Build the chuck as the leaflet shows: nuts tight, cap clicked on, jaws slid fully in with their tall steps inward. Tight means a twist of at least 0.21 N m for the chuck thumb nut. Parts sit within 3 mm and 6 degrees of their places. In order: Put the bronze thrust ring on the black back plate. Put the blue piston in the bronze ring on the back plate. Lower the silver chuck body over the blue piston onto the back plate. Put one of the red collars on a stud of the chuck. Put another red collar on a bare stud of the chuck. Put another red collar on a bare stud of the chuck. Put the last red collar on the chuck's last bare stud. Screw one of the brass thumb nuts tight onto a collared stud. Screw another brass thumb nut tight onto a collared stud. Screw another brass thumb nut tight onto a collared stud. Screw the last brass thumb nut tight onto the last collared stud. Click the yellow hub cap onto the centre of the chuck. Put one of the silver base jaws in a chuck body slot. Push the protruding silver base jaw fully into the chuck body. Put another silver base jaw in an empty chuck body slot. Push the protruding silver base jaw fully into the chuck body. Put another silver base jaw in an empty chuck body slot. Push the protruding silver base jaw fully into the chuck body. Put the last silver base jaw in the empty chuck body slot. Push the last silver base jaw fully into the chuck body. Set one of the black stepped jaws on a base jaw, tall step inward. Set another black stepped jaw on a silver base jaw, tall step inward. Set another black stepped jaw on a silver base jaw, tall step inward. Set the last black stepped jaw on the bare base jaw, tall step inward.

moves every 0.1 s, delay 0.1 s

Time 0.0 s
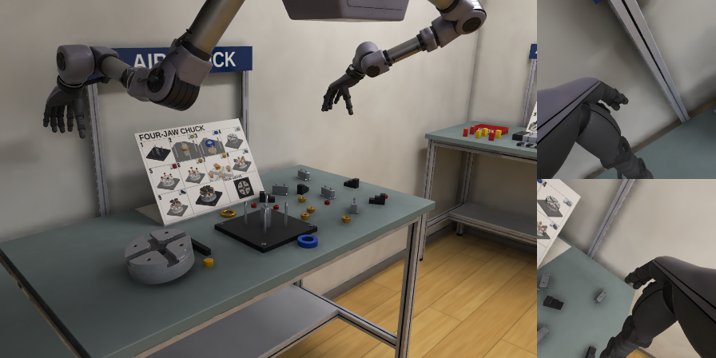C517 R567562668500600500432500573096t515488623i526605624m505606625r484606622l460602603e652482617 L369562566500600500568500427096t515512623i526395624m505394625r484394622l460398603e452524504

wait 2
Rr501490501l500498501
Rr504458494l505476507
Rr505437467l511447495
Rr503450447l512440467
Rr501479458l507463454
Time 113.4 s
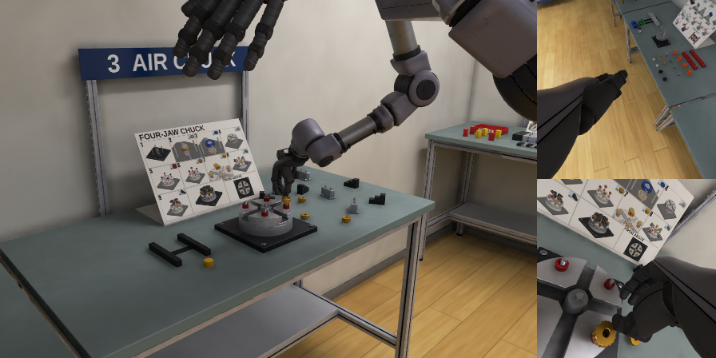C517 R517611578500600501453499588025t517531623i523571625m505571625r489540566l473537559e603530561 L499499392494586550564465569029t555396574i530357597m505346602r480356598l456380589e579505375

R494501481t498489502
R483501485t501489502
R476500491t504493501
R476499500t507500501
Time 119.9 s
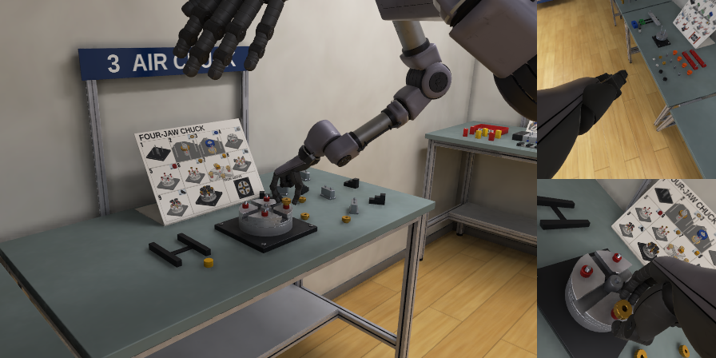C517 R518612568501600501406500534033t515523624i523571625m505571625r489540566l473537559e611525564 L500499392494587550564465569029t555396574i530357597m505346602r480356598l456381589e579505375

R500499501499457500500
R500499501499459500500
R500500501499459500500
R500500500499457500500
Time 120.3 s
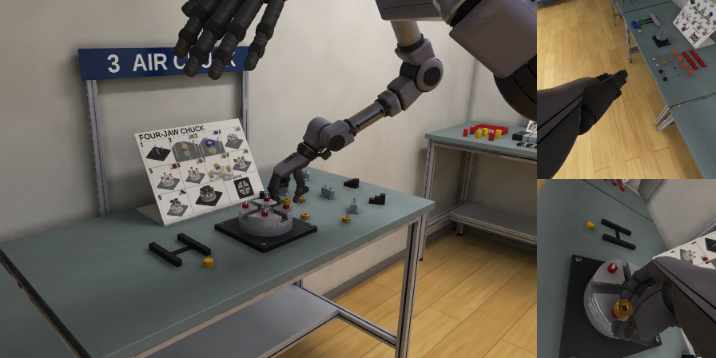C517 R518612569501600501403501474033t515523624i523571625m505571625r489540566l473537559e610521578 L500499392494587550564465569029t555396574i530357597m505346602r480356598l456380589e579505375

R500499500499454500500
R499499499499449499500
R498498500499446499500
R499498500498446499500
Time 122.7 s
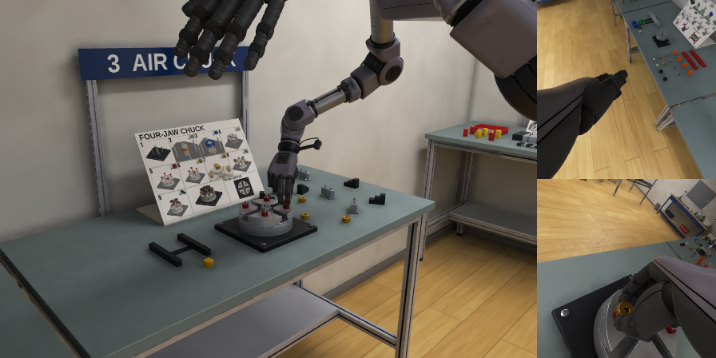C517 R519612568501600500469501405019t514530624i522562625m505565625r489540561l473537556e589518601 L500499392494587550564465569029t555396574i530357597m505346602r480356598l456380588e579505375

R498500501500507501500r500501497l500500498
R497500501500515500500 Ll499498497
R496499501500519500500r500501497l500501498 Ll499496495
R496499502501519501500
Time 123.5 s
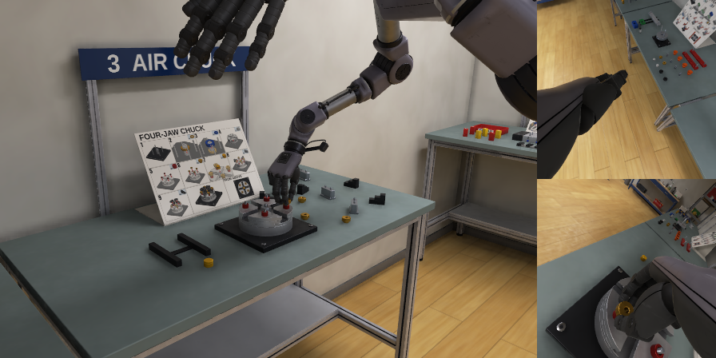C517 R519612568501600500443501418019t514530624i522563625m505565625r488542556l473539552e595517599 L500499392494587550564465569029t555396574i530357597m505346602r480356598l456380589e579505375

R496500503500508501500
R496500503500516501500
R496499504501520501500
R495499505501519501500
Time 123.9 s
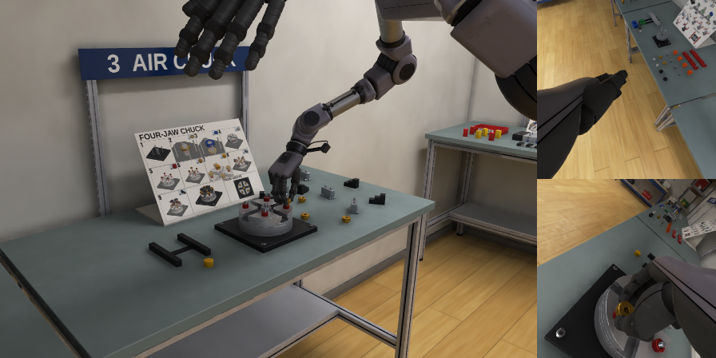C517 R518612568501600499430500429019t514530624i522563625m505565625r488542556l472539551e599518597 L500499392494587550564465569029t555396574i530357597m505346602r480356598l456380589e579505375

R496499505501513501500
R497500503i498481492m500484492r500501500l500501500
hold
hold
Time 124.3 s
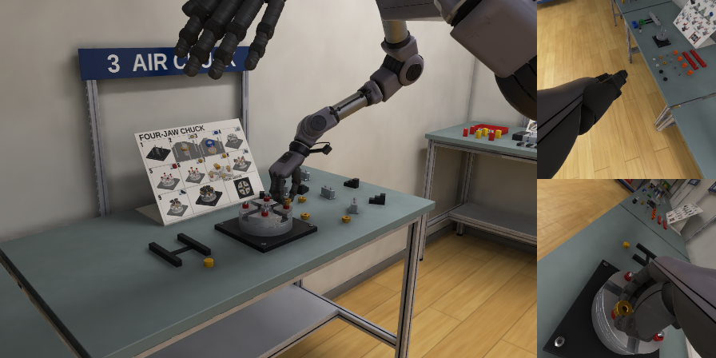C517 R518612569501600499422500437019t514530624i522564625m505563624r488543556l472540551e601518594 L500499392494587550564465569029t555396574i530357597m505346602r480356598l456380588e579505375

R498500503501508500500
R498500503501516500500
R499500503501520500500
R499500503501520501500
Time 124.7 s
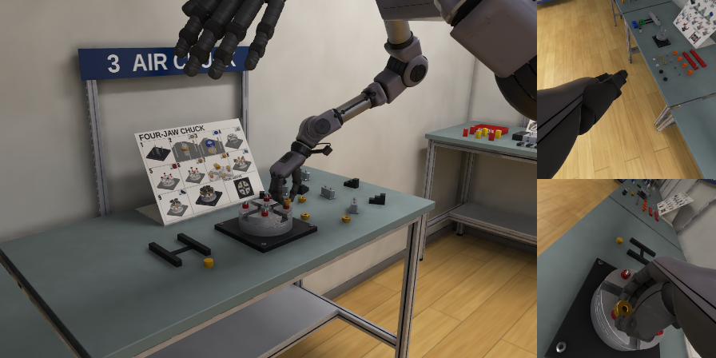C517 R518612569501600499414500449019t513530624i522564625m505563624r488543556l472540551e604519591 L500499392494587550564465569029t555396574i530357597m505346602r480356598l456380588e579505375

R499500503501513501500
Rt509534485m500485493
R498500504
hold
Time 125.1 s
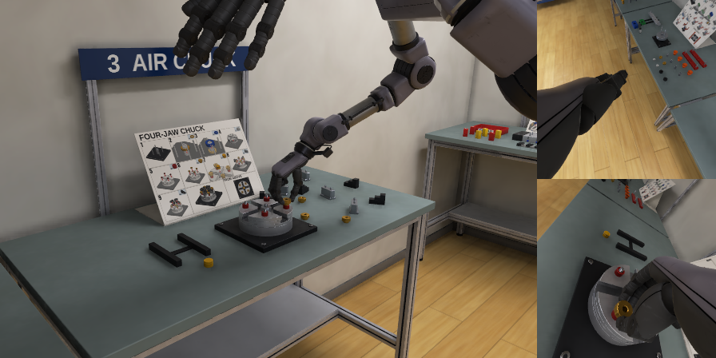C517 R518612568500600499407500462019t512530624i522564625m505563624r488543556l472540551e607520586 L500499392494587550564465569029t555396574i530357597m505346602r480356598l456380588e579505375

R498500504501502500500
R499500504501509500500
R499500504501515500500
R499500503501512500500
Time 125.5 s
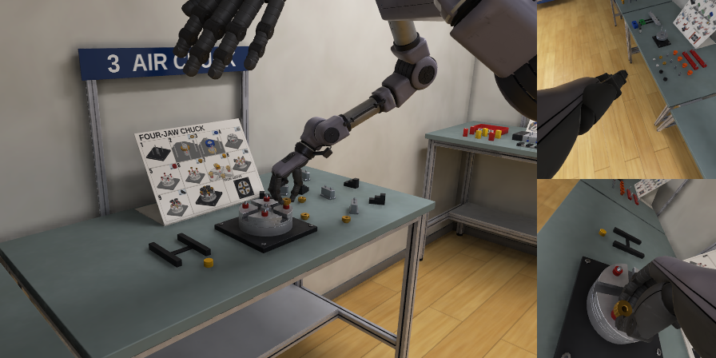C517 R518612569500600499405500469019t513530624i522564625m505563624r488543556l472540551e608520584 L500499392494587550564465569029t555396574i530357597m505346602r480356598l456380588e579505375

hold
Rt508531487i498480493m500491496
Rt508532486i498479493m500491496
R500500500500502500500t508534485i498478492m500490496
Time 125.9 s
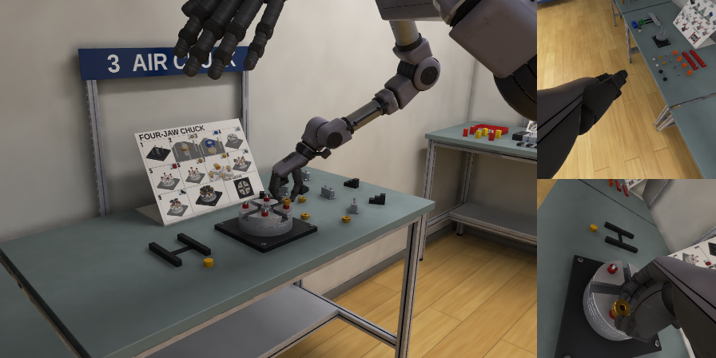C517 R518612569500600500403500476017t514530624i522565625m505560623r488543556l472540551e609521581 L499499392494587550564465569029t555396574i530357597m505346602r480356598l456380588e579505375

R501500498500508500500
R501500496500514500500 Ll500501500
R501500496500512500500
Ll499498497
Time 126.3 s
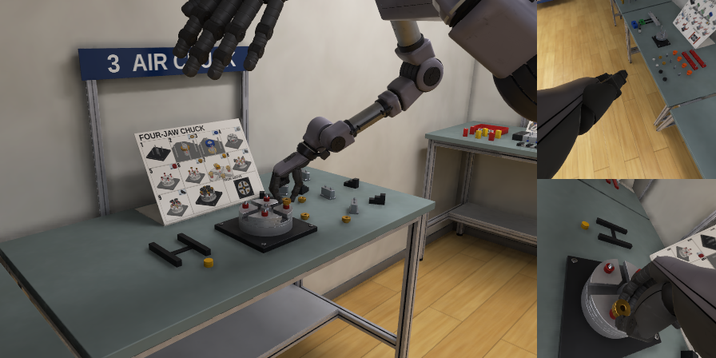C517 R518612569500600500401500488017t513530624i522565625m505561624r488543556l472540551e610522578 L499499392494587550564465569029t555396574i530357597m505346602r480356598l457381590e579505375

Ll499496495
hold
Rt508526490i499483494m500492496
Rt503509498i499494499m500497499
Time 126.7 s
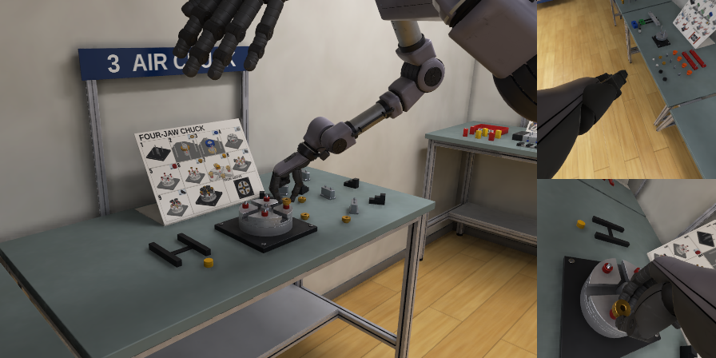C517 R518612569500600500400500490017t512530624i522565625m505561624r488543556l472540551e611522577 L499499392494587550564465569029t555396574i530357597m505346602r480356598l456381589e579505375

R500500497500501499500t500499500i500501500m500501500
hold
Rt501500500i500501500
Rt501500500i500501500m500500499
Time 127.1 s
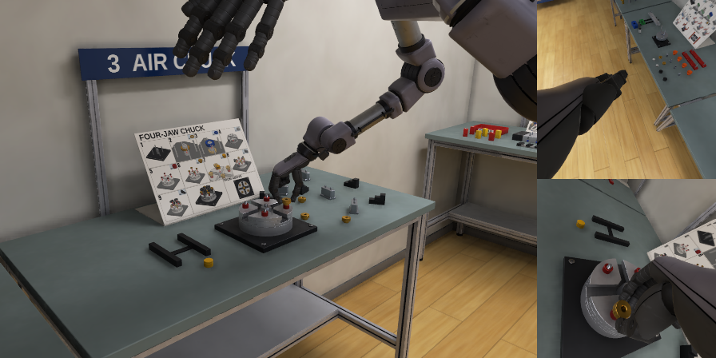C517 R518612569501600500400501491022t511528624i522566626m505563624r488543556l472540551e611522576 L499499392494587550564465569029t555396574i530357597m505346602r480356598l456380589e579505375

Rt501498500i500503500m500502500
Rt502494499i501506499m500507500r500499503l500499502
Rt503490500i501508500m500512501r500498506l501498505
Rt502490500i501510500m500515500r500497507l501498506
Rt501493500m500509500r500498506l500499505
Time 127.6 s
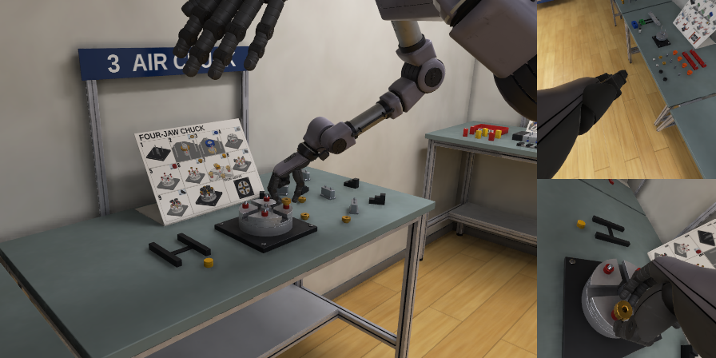C517 R518612568501600500400501491039t514520624i523574625m505573625r488541560l473538554e611522576 L500499392494587550564465569029t555396574i530357597m505346602r480356598l456380589e579505375

Rt500496500i500503500m500503500r500499504l500500503
Rl500500502
hold
Rr500500501
hold
R501498500
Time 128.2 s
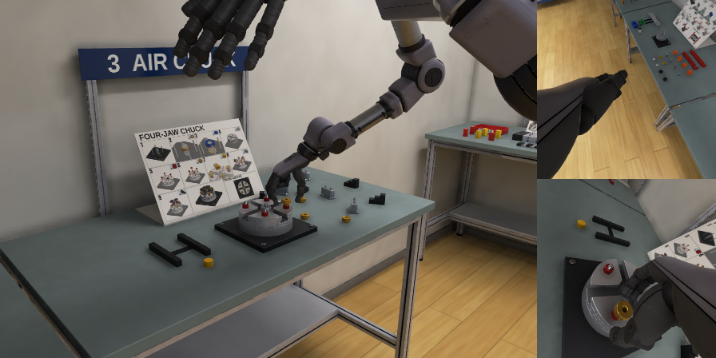C517 R518612568501600500400501491049t514514624i523578625m505579625r489540565l473538559e611522576 L500499392494587550564465569029t555396574i530357597m505346602r480356598l456380588e579505375

R504491503500499500500
R509486509500496498500
R521490521499491494500
R532496533498487491500
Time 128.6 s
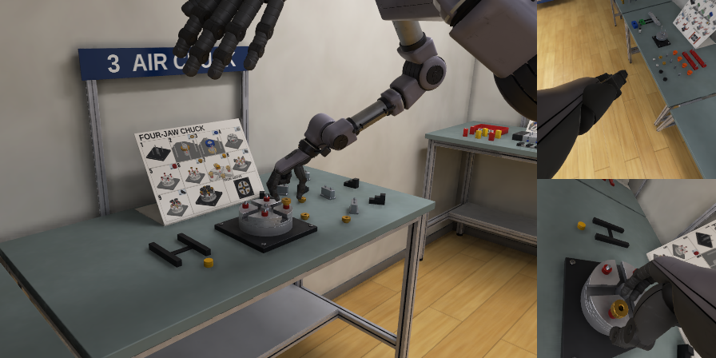C517 R520609570501600500401501489049t514514624i523578625m505579625r489540566l473538559e612520579 L500499392494587550564465569029t555396574i530357597m505346602r480356598l456380588e579505375

R541499541497484489500
R542498541497483487500
R539499538497483487500
R537502538497484487500
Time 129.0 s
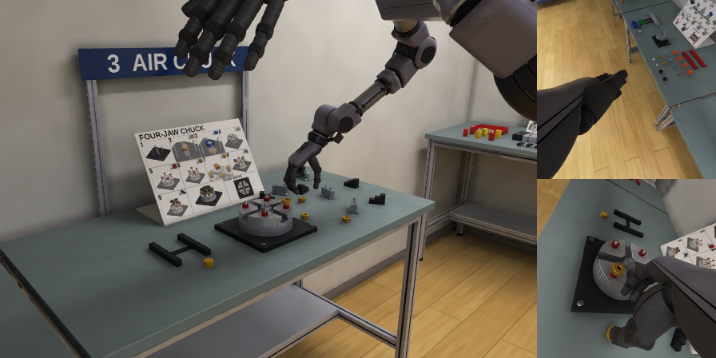C517 R535608585516599499406515469049t514514624i523578625m505579625r489540566l473538559e611504603 L500499392494586550564465569029t555396574i530357597m505346602r480356598l456380588e579505375

R533507538497486488500
R528510538498488489500
R520512537499490492500
R515514536499492495500
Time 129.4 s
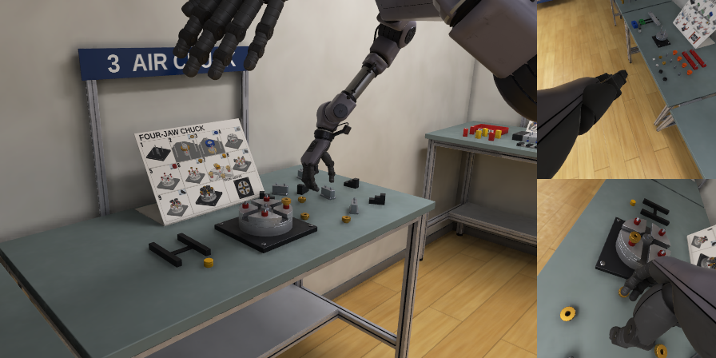C517 R549610600532595501418528449049t514514624i523578625m505579625r489540566l473538559e600492619 L499499392494587550564465569029t555396574i530357597m505346602r480356598l456380588e579505375

R509513533498493498500
R503512530497495500500 Ll500501500
R496510527497496504500
R490509523497497507500 Ll499498497
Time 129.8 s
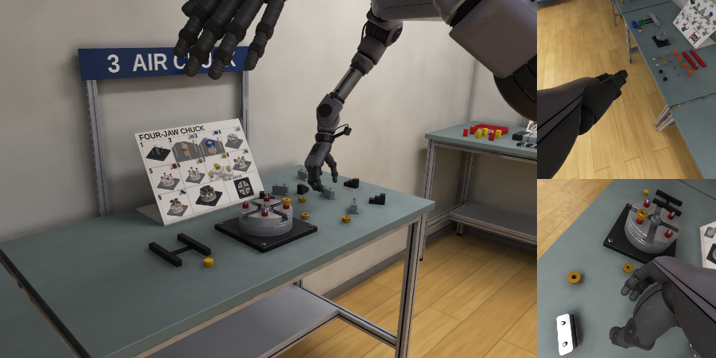C517 R554615614535594502425529441049t514514624i523578625m505579625r489540566l473538559e592492623 L500499392494587550564465569029t555396574i530357597m505346602r480356598l456380589e579505375

R484507520497498510500 Ll499496495
R478505519498499512500
R473503520499499515500
R469503520500500517500
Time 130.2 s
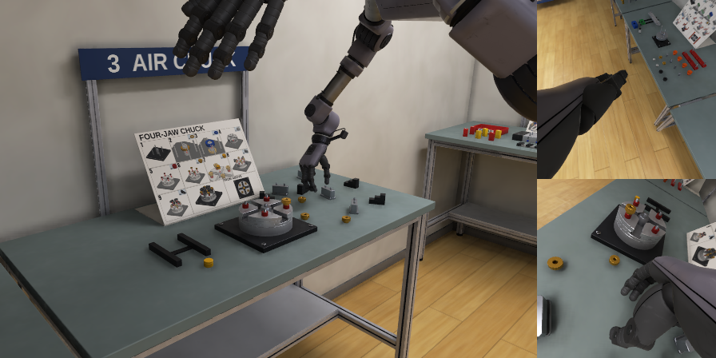C517 R547618623522597499424517438049t514514624i523578625m505579625r489540566l473538559e585495623 L499499392494587550564465569029t555396574i530357597m505346602r480356598l456381589e579505375

R472505516501501515500
R479508511502501511500
R490506505
R497502502501500502500
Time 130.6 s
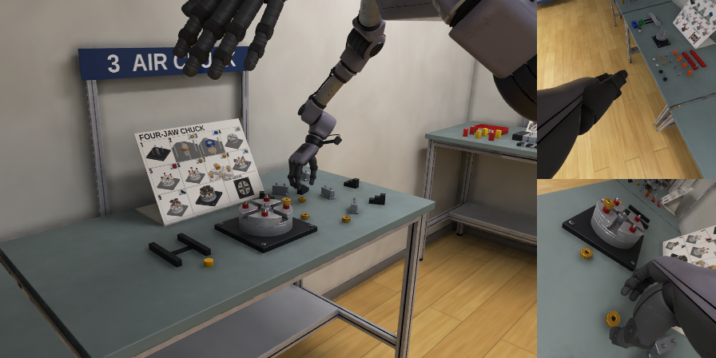C517 R535620630502600500422502438049t514514624i523578625m505579625r489540566l473538559e579501620 L499499392494587550564465569029t555396574i530357597m505346602r480356598l456380589e579505375

R500500501
hold
R500503500t501502501i500498500m500499501
R500513501t501505501i500495500m500496501
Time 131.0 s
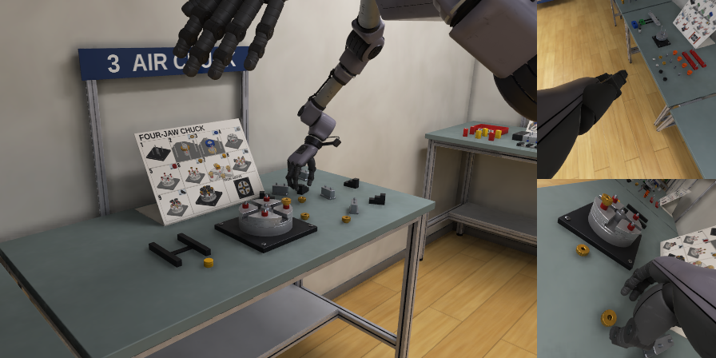C517 R534621630500600501422501438049t514514624i523578625m505579625r489540566l473538559e578502620 L500499392494587550564465569029t555396574i530357597m505346602r480356598l456380589e579505375

R501524501499500501500i500495500m500495500
R500529499t500505500i499495500m500494500
R500527499t500505500i499495500m500494500
R500516499t500505500i499495500m500495500
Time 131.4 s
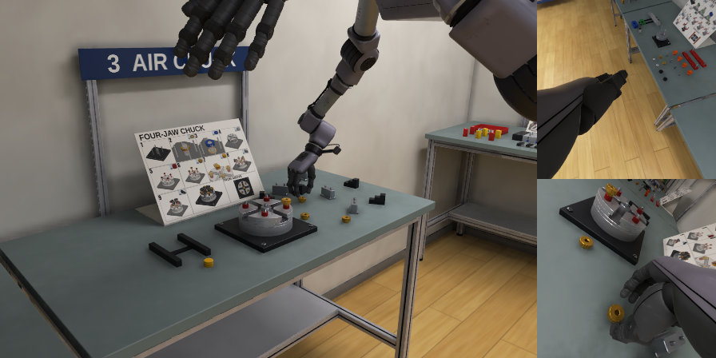C517 R534629631499600500421499438039t515519625i523573625m505573625r489540566l473538559e571512612 L500499392494587550564465569029t555396574i530357597m505346602r480356598l456380588e579505375

R501506499t500505500i499494500m500494500
Rt500506500i499494500m500494500
Rt500506500i499494500m500495500
Rt500506500i499494500m500494500
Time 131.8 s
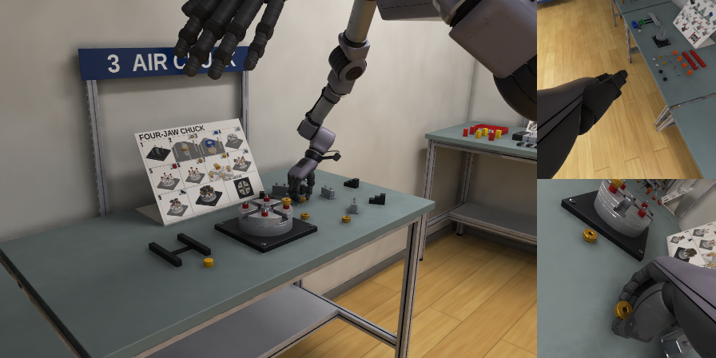C517 R534633630499600500422499438026t515525625i522566626m505566626r489540566l473538559e564517607 L500499392494587550564465569029t555396574i530357597m505346602r480356598l456380588e579505375

Rt500501500i500499500m500497500
Rt500510497i500495498m500496498r500500499
Rt501518494i499492497m500493496r500500497l500500498
Rt502524492i499488496m500490495
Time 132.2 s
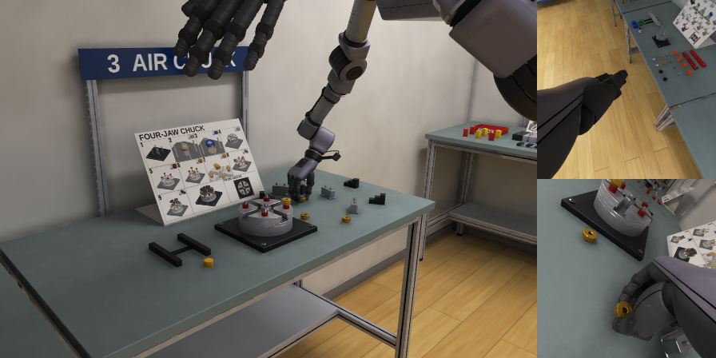C517 R534633630500600500422500438021t515527625i522563626m505563626r489540565l473538559e564517608 L499499392494587550564465569029t555396574i530357597m505346602r480356598l456380588e579505375

Rr500500497l500500497
R499499500r500500497
R497491498500498500500t502521493l500500498
R495482494500495500500r500500497l500500498
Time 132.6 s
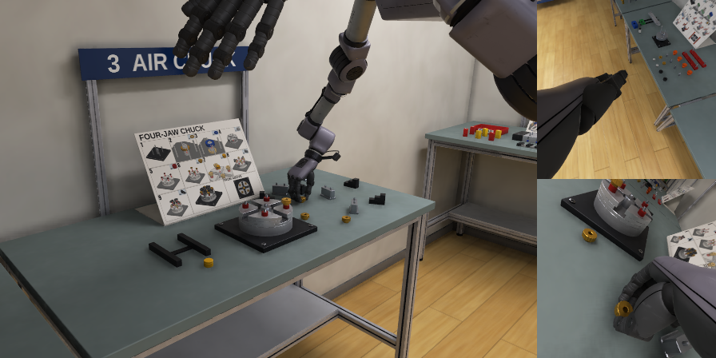C517 R534633630500600500422500438020t515529624i522563625m505563625r489540561l473538556e564517608 L499499392494587550564465569029t555396574i530357597m505346602r480356598l456380588e579505375

R491477484500489500500
R482477472500482500500r500501497l500501498
R475477462499475500500
R471477457499470500500 Ll500501500
